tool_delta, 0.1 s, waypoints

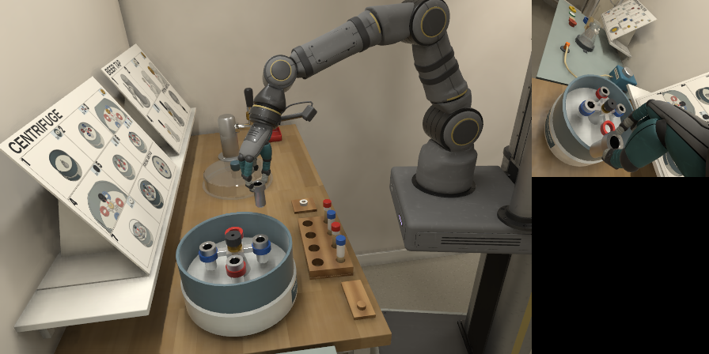R -47 366 663, 1 100 1, -65 1 -76, 14, tips 13 21 104, 13 57 105, 6 37 53. Base. Camera 563, -4 47 88, 100 9 0

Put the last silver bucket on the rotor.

R496534500499500500486t502511497i501490497m500501499 B500500500
